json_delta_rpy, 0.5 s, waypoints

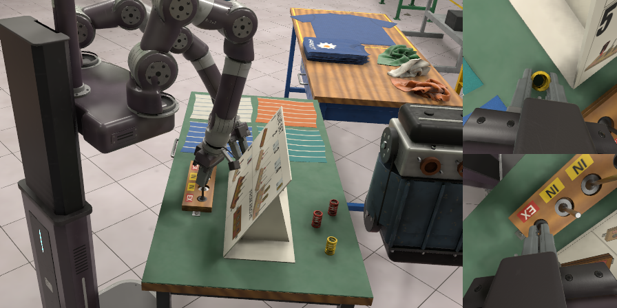R 221 -205 907, -7 25 -97, 97 25 0, 6. L 469 -136 853, 0 -55 -84, -100 1 0, 26. Base. Camera -600 -1136 1732, 61 61 -51, 73 -68 6

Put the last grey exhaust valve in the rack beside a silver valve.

{"right": {"position": {"x": -0.1, "y": 0.1, "z": -4.0}, "grip": 0.03}, "left": {"position": {"x": 0.1, "y": 0.0, "z": -0.1}, "grip": 0.22}}
